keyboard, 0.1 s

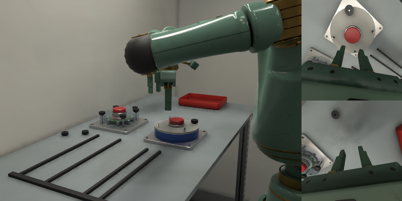R 16 272 1322, 0 100 0, 74 0 67, 36. L 58 258 1002, 0 100 0, -8 0 -100, 36. Base. Camera 1195, 0 24 97, 100 0 0

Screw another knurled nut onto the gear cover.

L> a9 s2 q9
